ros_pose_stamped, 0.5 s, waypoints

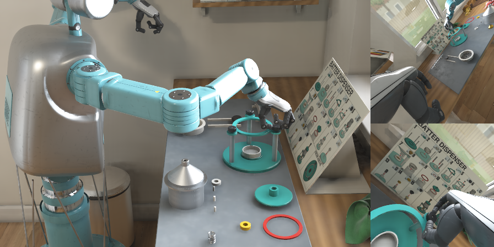R 616 -392 128, 0 1 -100, 90 -43 0, 10, tips 17 29 106, 18 64 108, 7 44 64. L 450 287 273, -1 0 -100, -77 64 1, 20, tips 17 -23 106, 17 -71 108, 6 -44 74. Base. Camera -157 -1600 865, 33 83 -45, 92 -38 -3
right_pose: {position: {x: 0.6160, y: -0.3924, z: 0.1284}, orientation: {x: -0.847, y: -0.532, z: -0.001, w: 0.002}}
right_gripper: {position: 0.0098}
right_thumb: {thumb_x: 0.0175, thumb_y: 0.0291, thumb_z: 0.1063}
right_index: {index_x: 0.0176, index_y: 0.0638, index_z: 0.1079}
right_middle: {middle_x: 0.0067, middle_y: 0.0439, middle_z: 0.0644}
left_pose: {position: {x: 0.4495, y: 0.2868, z: 0.2730}, orientation: {x: 0.422, y: -0.906, z: -0.002, w: 0.002}}
left_gripper: {position: 0.0197}
left_thumb: {thumb_x: 0.0171, thumb_y: -0.0228, thumb_z: 0.1063}
left_index: {index_x: 0.0169, index_y: -0.0712, index_z: 0.1075}
left_middle: {middle_x: 0.0064, middle_y: -0.0439, middle_z: 0.0742}
base: {forward: 0.0000, left: 0.0000, turn_left: 0.000}

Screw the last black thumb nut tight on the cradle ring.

right_pose: {position: {x: 0.6149, y: -0.3901, z: 0.1285}, orientation: {x: -0.999, y: -0.042, z: 0.001, w: 0.000}}
right_gripper: {position: 0.0000}
right_thumb: {thumb_x: 0.0183, thumb_y: 0.0320, thumb_z: 0.1054}
right_index: {index_x: 0.0186, index_y: 0.0587, index_z: 0.1059}
right_middle: {middle_x: 0.0067, middle_y: 0.0449, middle_z: 0.0624}
left_pose: {position: {x: 0.4497, y: 0.2871, z: 0.2730}, orientation: {x: 0.422, y: -0.907, z: -0.002, w: 0.002}}
left_gripper: {position: 0.0203}
left_thumb: {thumb_x: 0.0170, thumb_y: -0.0223, thumb_z: 0.1058}
left_index: {index_x: 0.0165, index_y: -0.0716, index_z: 0.1084}
left_middle: {middle_x: 0.0064, middle_y: -0.0439, middle_z: 0.0743}
base: {forward: 0.0000, left: -0.0002, turn_left: 0.000}
